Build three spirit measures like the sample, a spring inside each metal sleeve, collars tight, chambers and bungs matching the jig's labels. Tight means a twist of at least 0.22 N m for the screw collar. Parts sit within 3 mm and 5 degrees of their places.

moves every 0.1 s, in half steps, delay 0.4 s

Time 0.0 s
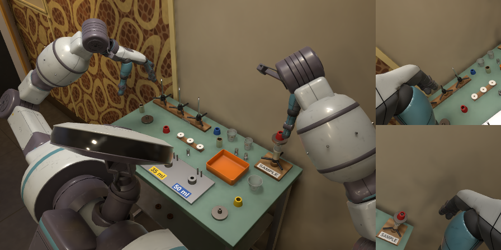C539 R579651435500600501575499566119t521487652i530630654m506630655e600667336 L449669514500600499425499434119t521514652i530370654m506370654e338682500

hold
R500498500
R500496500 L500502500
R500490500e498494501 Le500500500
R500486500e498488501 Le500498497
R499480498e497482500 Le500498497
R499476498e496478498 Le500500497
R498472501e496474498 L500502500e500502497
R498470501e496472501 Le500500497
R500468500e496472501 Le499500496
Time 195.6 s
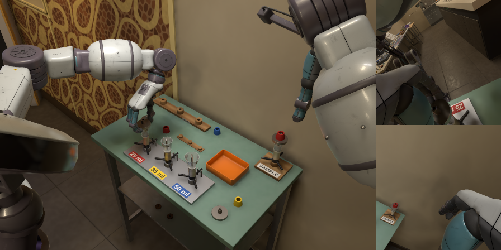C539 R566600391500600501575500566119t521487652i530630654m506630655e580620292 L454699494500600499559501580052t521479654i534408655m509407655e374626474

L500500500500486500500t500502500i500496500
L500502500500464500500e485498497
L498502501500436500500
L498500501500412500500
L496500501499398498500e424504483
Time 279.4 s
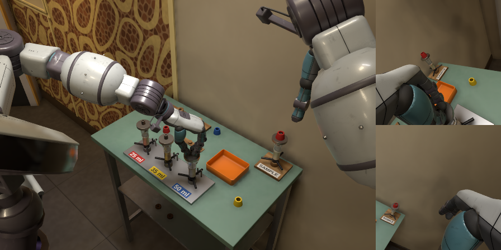C539 R566600391500600500575500566119t521487652i530630654m506630655e580620292 L499694450501600499402501481001t523453653i534432655m509432653e363612470

L501502504497566500500
L501500504499570498500
L503502503497576500500
L503502503498586501500
L504502502498596501500e597516513
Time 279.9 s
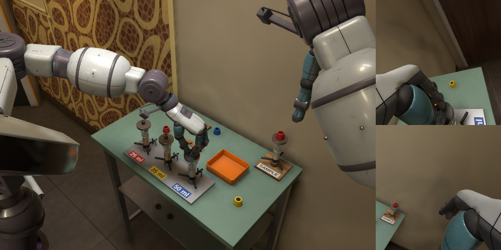C539 R566600391500600500575500566119t521487652i530630654m506630655e580621292 L499694450501600497405502531001t523453653i534432655m509432653e364616471

L504500502498602501500m500501500
L507500502498604501500e617506507
L504502499500606503500
L504500499503606503500e621496496
L506500498503606503500e618476488
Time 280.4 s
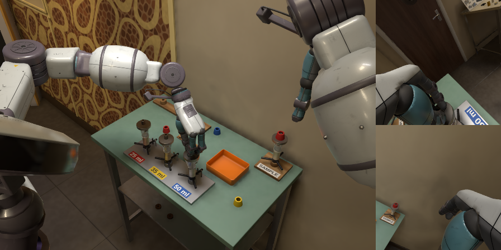C539 R566600391500600500575500566119t521487652i530630654m506630655e580620292 L499694451500600497447503585001t523453653i534431655m509433653e379622474

L505500496503606503500
L503500495503606503500e595480483
L502500496503606503500e583466481
L502498496503608503500e572436477
L502498496503600503500t498497499i499502499m500498501e559434477
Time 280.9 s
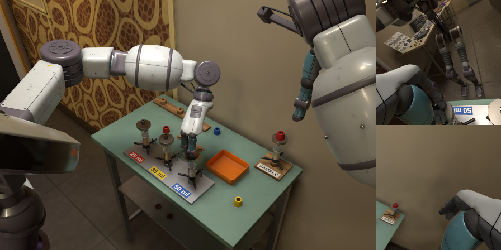C539 R566600391500600500575500566119t521487652i530630654m506630655e580620292 L500694452499600497534503594000t524452653i534431655m508433653e406622474

L501500494503578503500t498509501i500491501m501488502e540438480
L500500497504552502500t497525501i500480500m501474502
L500498500503522500500t499527501i500471500m501469501e509476492
L498500501500502500500t499523500i499479499m500478500
Lt500512499i499487499
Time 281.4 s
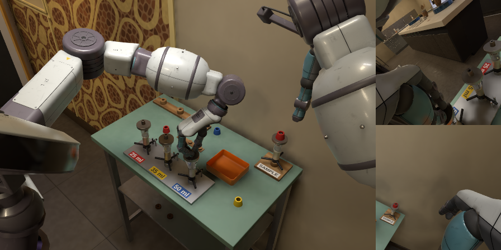C539 R566600391500600500575500566119t521487652i530630654m506630655e580620292 L500694451497600499595503531000t524452653i534431655m508434653e424612469

hold
Li500498500
hold
L500500500
L500500500500494500500
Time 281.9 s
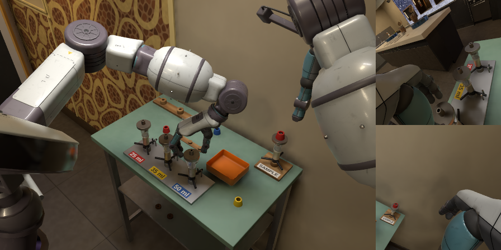C539 R566600391500600501575500566119t521487652i530630654m506630655e580620292 L500694450497600500599503510060t521482654i533402655m509401655e427607468

L498500501500486500500
L498500501500472500500
L500502503500458500500e488506505
L500502503499432498500
L500500503499406498500e459510513
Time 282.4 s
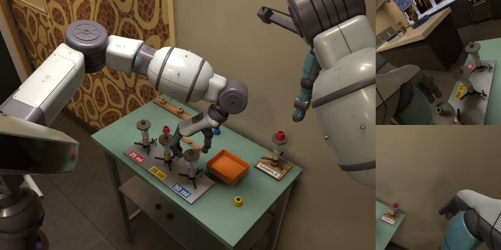C539 R566600391500600501575500566119t521487652i530630654m506630655e580620292 L500694450497600501599503512064t521484653i533400655m509400655e427607468

L497500503499390498500
L498498504499388498500e422510518
L497500503499388498500
L498498501499386498500e393506515
L496502501499386498500e382504512
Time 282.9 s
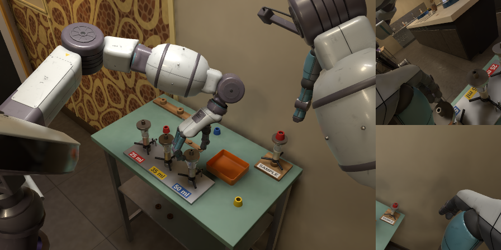C539 R566600391500600501575500566119t521487652i530630654m506630655e580620292 L500695450497600500583503556064t521484653i533400655m509400655e422609469

L498500501499386496500e379492504
L498496501499388496500
L496498498500388497500e384482492
L496500495500400497500
L499498496501414494500e424470483
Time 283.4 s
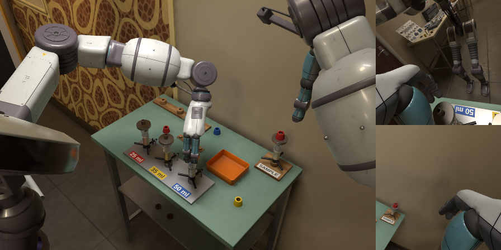C539 R566601391500600500575500566119t521487652i530630654m506630655e580621292 L500695451496600499499501600064t521484653i533400655m509400655e400611473

L500498497501424494500
L500500497500434497500
L500500497502446499500e486442483
L500502497502454499500
L500502497502456499500e506436482
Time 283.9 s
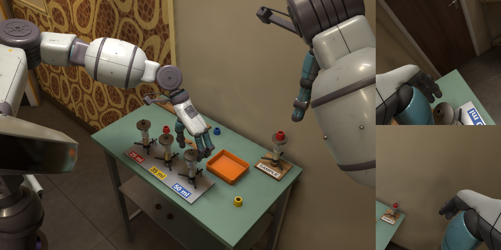C539 R566600391500600501575500566119t521487652i530630654m506630655e580620292 L499694451498600498421499561064t521484653i533400655m509400655e375605472

L500504497502456499500e505460488
L499502498503456500500e495492497
L499506498503454500500e489526506
L500504500502454499500e479550512
L500504500502452499500e483556514
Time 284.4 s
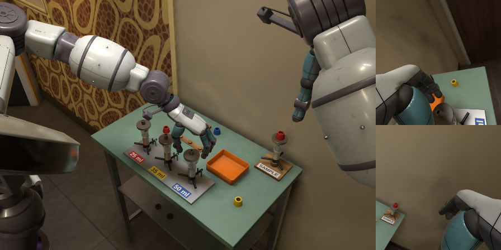C539 R566600391500600501575500566119t521487652i530630654m506630655e580620292 L500695450499600497401500517064t521484653i533400655m509400655e372592468

L498504501502450499500e493562514
L500502500503436500500e508560516
L500504500501422502500
L500506500503410500500
L502506499503402500500e600492511
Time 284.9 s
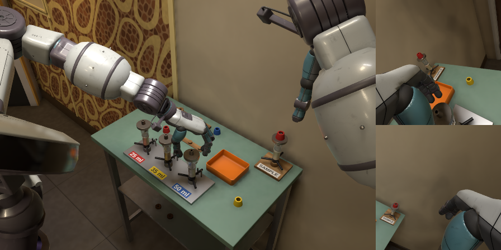C539 R566600391500600500575500566119t521487652i530630654m506630655e580620292 L499696450500600498403499477064t521484653i533400655m509400655e370597469

L500508497501394502500
L503508497503390503500e639484502
L500512497501388504500e640494496
L502510499501388504500e639490486
L499508498501396504500e617494484
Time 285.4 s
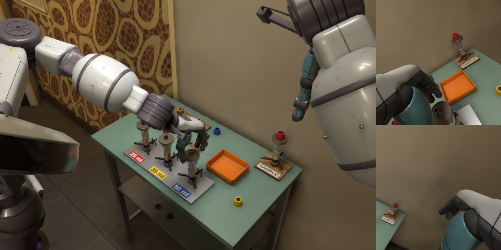C539 R566600391500600500575500566119t521487652i530630654m506630655e580620292 L499697450501600498440499420064t521484653i533400655m509400655e380605472

L497506497502414506500e588500487
L500498497501440504500
L499500498498470504500
hold
hold
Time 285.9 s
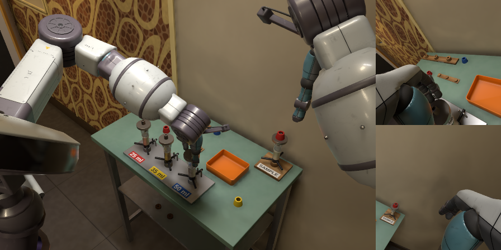C539 R566601391500600500575500566119t521487652i530630654m506630655e580620292 L499700450502600499530498405064t521484653i533400655m509400655e410604471

hold
L500502500500500503500
Lt500498500i500502500m500502500
L498500501500500503500t500494500i500505500m500506500
L498500501i500508500
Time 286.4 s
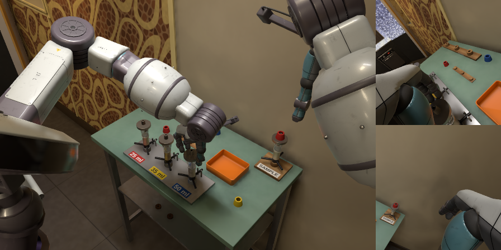C539 R566600391500600500575500566119t521487652i530630654m506630655e580620292 L499699450501600499555499417064t521484653i533400655m509400655e417605470

Li500505500m500506500
Lt500496500i500505500m500505500
Lt500501500i500501500m500501500
Lt501490499i500505499m500504498
Lt501479496i499510498m500509497
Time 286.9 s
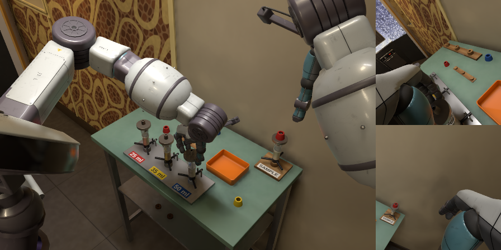C539 R566600391500600501575500566119t521487652i530630654m506630655e580620292 L499699450499600499555500416055t521480653i533404655m509405655e418605470

L500500500500502500500t502471494i499513497m499513496
L500498500500518500500t502474495m499512497
L500498500500542500500i499514498m499513497
L500498500499574498500t501477495i499512498m500512497e441484507
L500498500499598498500t501479496i499511498m500511497
L497498500499612498500t501481497i499510499m500509498e387490511
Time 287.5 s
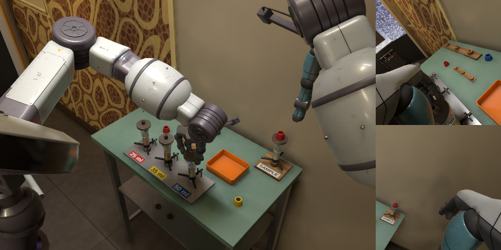C539 R566600391500600501575500566119t521487652i530630654m506630655e580620292 L499700450499600499555500416048t522476653i533409654m509408654e418605470

L497498500497616497500t501483497i499509499m500508498
L499496498497616497500t500485497i499508498e362512503
L499498498497612497500t500487498i499507498m500506498e364514498
L499496498497602497500t500489499i499506499
L499498498496590495500t500488498e409510490
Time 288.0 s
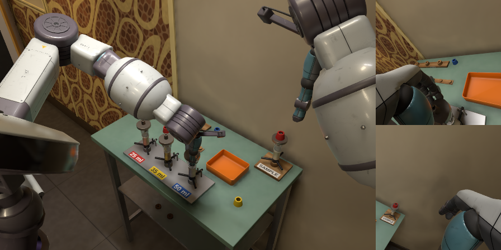C539 R566600391500600501575500566119t521487652i530630654m506630655e580620292 L499700450498600499493499400048t522477653i534409655m509409654e402602472

L499498498496582495500t500486498
L500498500496570498500t500485498i500507499m500506499e461490491
L500498500496560498500e482480491
L501498502497554500500t500486498
L500500500497552500500
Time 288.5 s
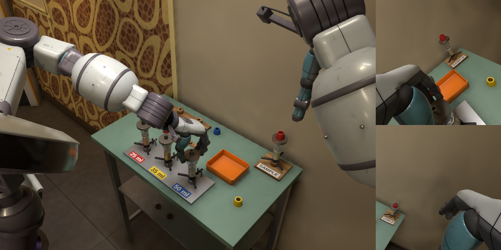C539 R566600391500600501575500566119t521487652i530630654m506630655e580620292 L499699450497600499416497445049t522478653i533409654m509409654e375605471

L500498500497552500500t500488498i499506499e494516502
L501498502497552500500t500489498m500506499e494546508
L500500503497554500500e492564512
Re500504503 L500500503497554500500m500505499e499568511
L498498501497556500500e510560510
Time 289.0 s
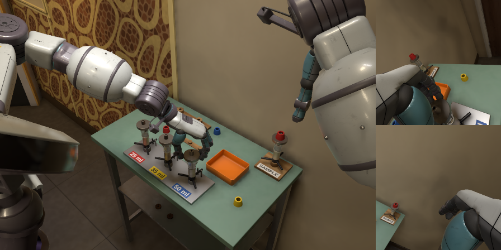C539 R566600391500600501575500566119t521487652i530630654m506630655e580620292 L499699450498600499400498496048t522477653i534409655m509408655e369601470

L500498500497564500500
L500500500498572501500
L500502500498578501500
L501500502498590501500t500487498m500506499e580518512
L501500502498602501500
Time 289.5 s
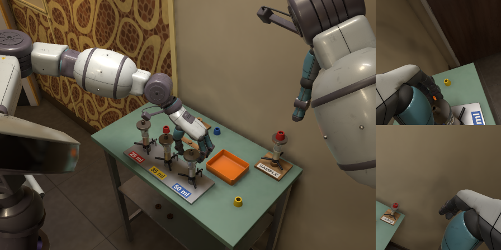C539 R566600391500600501575500566119t521487652i530630654m506630655e580620292 L499699451498600499409499541049t521477653i534409655m509409655e368615472

L503500500500612503500e617506507
L503498500501614502500
L503498497503616503500e618494496
L502500499503616503500e620478489
L502498499504616505500e609472485
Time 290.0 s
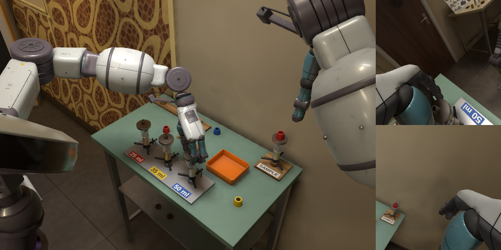C539 R566600391500600500575500566119t521487652i530630654m506630655e580621292 L499699451500600499460501592049t521477653i534409655m509409655e384622475

L502498499503616503500e593478483
L499500496505616503500e577482483
L500496497504612502500t500492499i500504500m500504499e560474484
L502498499504592502500t500498500i500501500m500501500e548456483
L500500500504568502500t500501500i500499500m500499500e533454486
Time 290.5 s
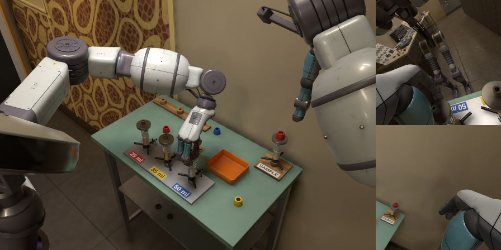C539 R566600391500600501575500566119t521487652i530630654m506630655e580620293 L499699451501600498556501583049t521477653i534409655m509409655e410620473

L500496500506538501500
Lt500501500i500499500m500499500
Li500499500m500499500
L500500503t500503500i500497500m500496500
Lt500506500i500493500m500492500
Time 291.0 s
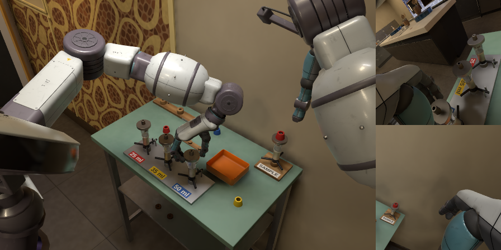C539 R566600391500600500575500566119t521487652i530630654m506630655e580620293 L499699450500600498599500513051t522479654i534408655m509408655e423613470

hold
Lt500503500
L500500500500498500500
L500500500500480500500
L501502502500454500500m500500499
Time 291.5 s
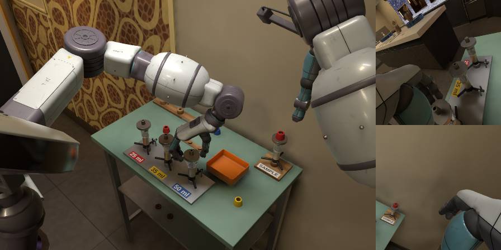C539 R566600391500600500575500566119t521487652i530630654m506630655e580621293 L499699450500600499600500507058t522482654i534404655m509403655e424612469

L500502503500424500500e478514508
L500502503500400500500e465512511
L498500504498388501500t500499500
L498500504497386500500e430514516
L498498504499386498500
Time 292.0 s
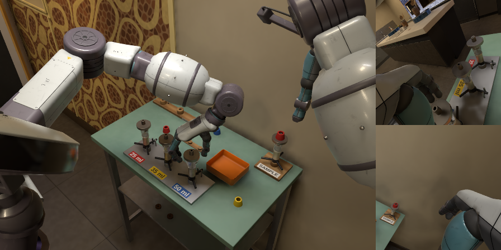C539 R566600391500600501575500566119t521487652i530630654m506630655e580621293 L499699450500600500598500521065t522485653i534400655m509399655e423613470

L498498501499384498500e399502513
L497500500499384498500
L498498501499384498500e382496504
L498498501500386497500
L500498500499386496500e386486493
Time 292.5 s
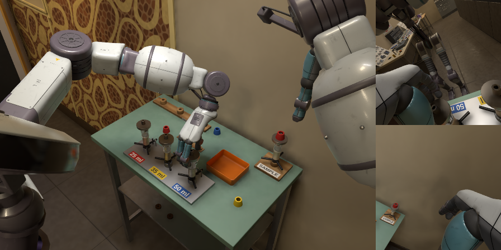C539 R566600391500600501575500566119t521487652i530630654m506630655e580620293 L499699451498600501542500591065t522484653i534400655m509399654e410616473

L497500497499398496500
L497498497499412496500e425472487
L500496497500424497500
L500498497500432497500
L499504496502440499500e477460488
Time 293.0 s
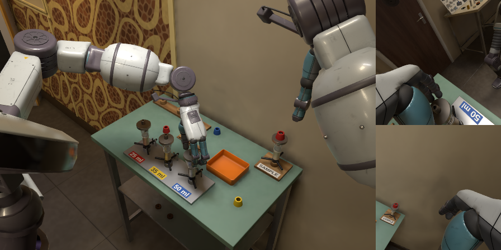C539 R566600391500600501575500566119t521487652i530630654m506630655e580620292 L499699451496600500446498584065t522484653i534400655m509399654e383614474

L500500500503446497500
L500498497503448497500e484480493
L500498497502448499500e483510498
L499500498502446499500e477534503
L498500501502444499500
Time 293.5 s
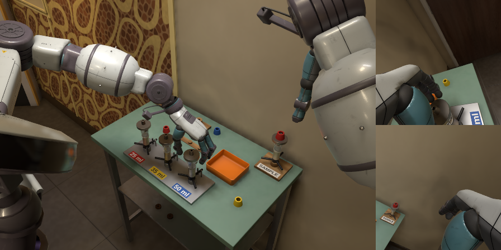C539 R566600391500600501575500566119t521487652i530630654m506630655e580621292 L499699450497600498406498533065t522484653i534400655m509399654e371606471

L501500502502444499500
L503498500503438500500
L502500499503430500500
L500500500504420499500
L500500500503410500500e571496511
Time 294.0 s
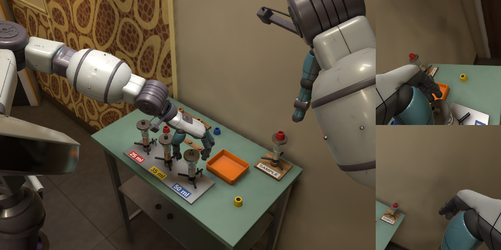C539 R566600391500600500575500566119t521487652i530630654m506630655e580621293 L499699450498600497401497487065t522484653i534400655m509399654e367607471

L502500499503400500500e606484509
L502500499503392503500
L502502499504388505500e642486499
L502502499502386506500
L502502499504386507500i500501500e630500491
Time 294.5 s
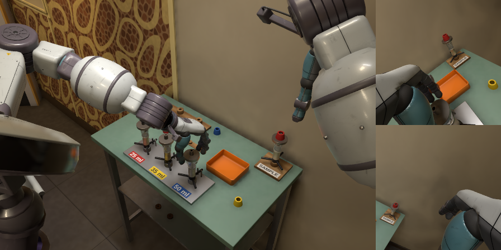C539 R566600391500600500575500566119t521487652i530630654m506630655e580620293 L499699450500600497429497430065t522484653i534400655m509399654e376609472

L497504497504398507500t500496500i500504500m500504500
L500500497502420506500t500493500i500508500m500507500
L499500498501450504500t500495500i500505500m500510500
L499500498501478504500t500496500i500506500m500505500
Lt500496500i500504500m500504500
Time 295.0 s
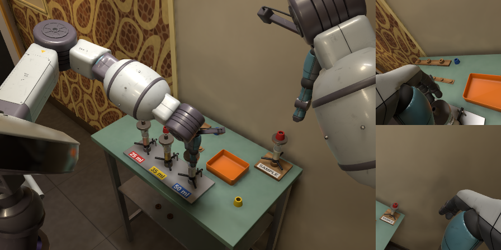C539 R566600391500600500575500566119t521487652i530630654m506630655e580620292 L499700451501600497518497402065t522484653i534400655m509399654e406608472

L499500498t500494499i499504499m500502499
Lt501483497i499508498m500507498
L500500500500504500500t502473494i499512497m499511496e497492500
L500500500500520500500t502476495m499511497e486486501
L500500500500544500500t502476495i499513498m499512497
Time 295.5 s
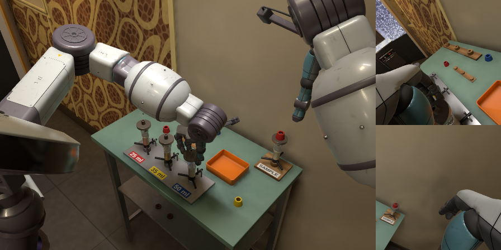C539 R566600391500600500575500566119t521487652i530630654m506630655e580620293 L499700450499600499555500417051t522479654i534408655m509408654e416611471

L500498500500576500500t501478496
L498498501499600498500t501479496i499512498m500510498e405488511
L497498500499614498500t501480496i499511498e383488509
L497496500497616497500t500482496i499510498m500508498
L499498498497614497500t500484497i499509498m500507498e359512502
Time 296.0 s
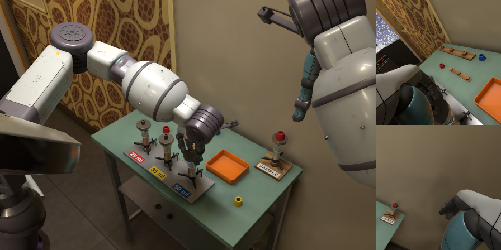C539 R566600391500600501575500566119t521487652i530630654m506630655e580620292 L499700450499600499542500409047t522476653i534409654m509409654e414609471

L497498500497612497500t500486498i499508499e366514494
L500496500497602497500i499507499m500506499
L500496500496590495500e409506490
L499500498495580497500
Re500500500 L500498500496570498500t500486498e461484491
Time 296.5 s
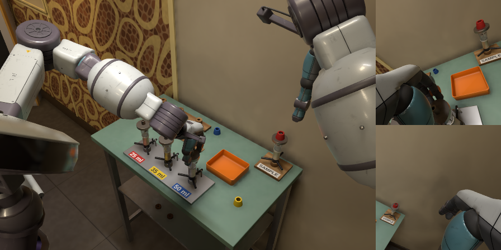C539 R566600391500600501575500566119t521487652i530630654m506630655e580620292 L499700450497600499453498412048t522477653i534409654m509409654e387608473

L500498500497564500500t500487498
L500498500497560500500
L498500501497558500500
L500498503497556500500e500518503
Re500500500 L500498503497556500500t500488498i499507499e498542507
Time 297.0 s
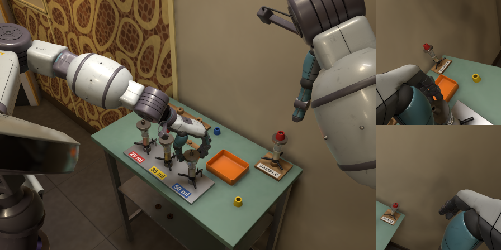C539 R566600391500600501575500566119t521487652i530630654m506630655e580620292 L499700450498600499405498470048t522477653i534409655m509409654e369608471

L500498503496556501500m500505499e505560509
L498498501497558500500e508564509
L500498500497564500500e519560510
L500498500498570501500
L501500502498574501500
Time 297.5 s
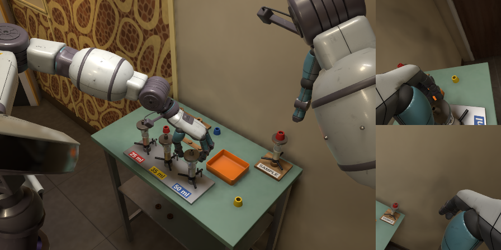C539 R566600391500600501575500566119t521487652i530630654m506630655e580620292 L499699450498600500402498520048t522477653i534409655m509409654e367610471

L501498502498586501500e574516511
L501500502498600501500
L503498500500610503500e613508508
L503500500500614503500
L503498500500616503500e622496497
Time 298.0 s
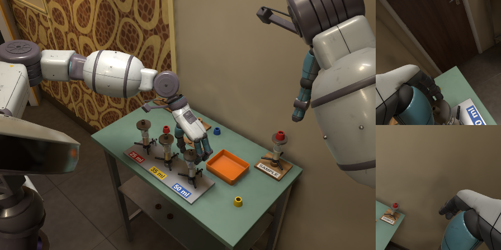C539 R566600391500600501575500566119t521487652i530630654m506630655e580620293 L499699450499600500428500569049t522477653i533409655m509409654e373623474

L502500499503616503500e620482492
L502498499503616503500e613472487
L500498497503616503500
L500498497504616502500t500487498m500506498e585480484
L500498497504614502500t500489498i500506499e568454482
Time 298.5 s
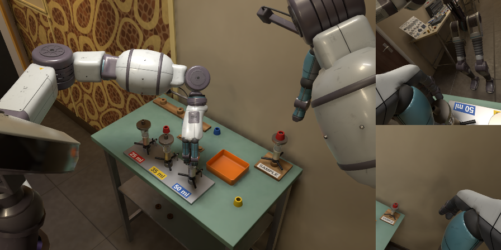C539 R566600391500600500575500566119t521487652i530630654m506630655e580620292 L499699451501600498513501599048t522477653i533409655m509409654e398626475

L500498497505598503500t500495500i500503500m500502500e553440482
L500498497504576502500t500501500i500499500m500499500e540436482
L500498500504546502500
Li500499500m500499500
L498500501t500501500i500499500m500499500
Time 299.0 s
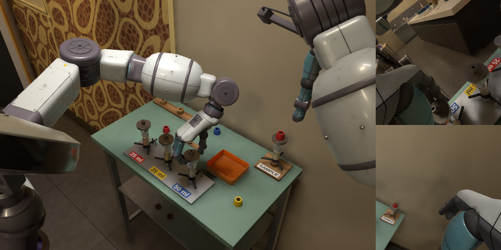C539 R566600391500600500575500566119t521487652i530630654m506630655e580620292 L499700450501600498591500542048t522477653i534409655m509409654e419619471

Lt500502500i500498500m500497500
Lt500506500i500494500m500493500
Lt500506500i500493500m500493500
L502500499500494500500t500503500i500495500e502494499
L500500500500474500500e496498501
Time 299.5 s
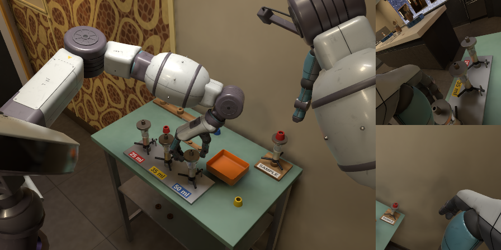C539 R566600391500600501575500566119t521487652i530630654m506630655e580620292 L499699450500600499600500507052t522479653i534407655m509408654e424611469

L500502503500446500500
L500502503500416500500e469516510
L501502504500396500500e456516513
L501498504499386498500e437512515
L498500501497386500500
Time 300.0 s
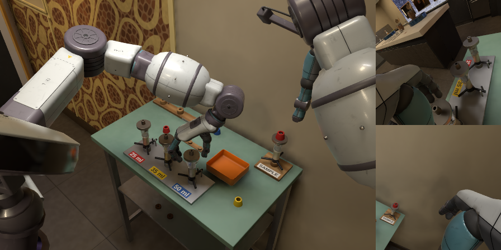C539 R566600390500600501575500566119t521487652i530630654m506630655e580620292 L499699450500600500599500514065t522485653i534400655m509400655e424611469

L497498503499384498500e405510517
L497500503499384498500e396502513
L498498501499384498500
L500496500497386497500e380496503
L497502500499386496500
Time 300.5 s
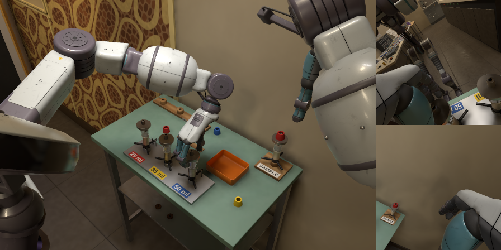C539 R566600391500600501575500566119t521487652i530630654m506630655e580620292 L499699451499600501554500584064t522484653i534400655m509400654e413614472

L499498498500390497500e390484492
L497500497500402497500e410474489
L500498497499416496500
L502496499501426494500
L500500497500436497500e467458486
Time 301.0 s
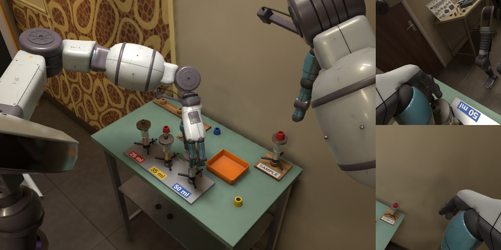C539 R566600391500600501575500566119t521487652i530630654m506630655e579620292 L499699451497600500458499591064t522484653i534400655m509400654e387614474

L500498497502444499500
L500498497502450499500
L500500497502450499500e486478493
L500500497502450499500e483506498
L499500498502448499500e480536504
